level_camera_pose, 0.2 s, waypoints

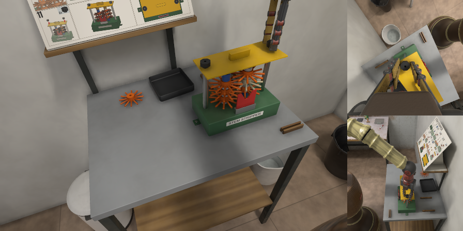R 249 305 575, 0 100 0, -19 0 -98, 33. Base. Camera 545, -8 71 70, 99 11 0
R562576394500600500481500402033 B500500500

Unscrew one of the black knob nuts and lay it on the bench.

R562576394500600500481500402018
